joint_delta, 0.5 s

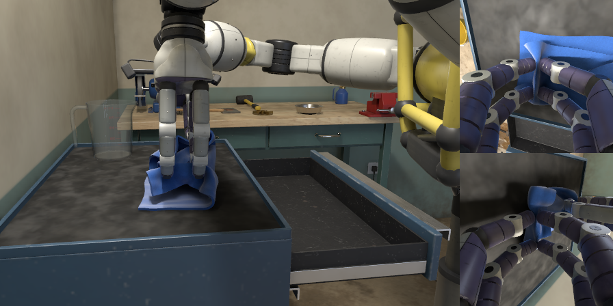R joints 93 31 -85 90 130 -67 -56, 670 26 1041, -24 70 -67, -21 64 74, 2, tips 30 -14 233, 29 13 234, -29 13 233, -29 -11 233. L joints 122 24 -112 102 -66 94 -2, 615 206 1024, -5 28 -96, 31 -91 -28, 3, tips 30 16 233, 29 -12 233, -29 -14 233, -29 14 232. Torso joints 572. Camera 404 945 1242, 16 -96 -24, -99 -16 0

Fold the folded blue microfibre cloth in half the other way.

R455520524498545525451498t500508497i500486494m500487494r500512494 L486429468434505576480497t500492497i500511496m500511495r500489496 T499
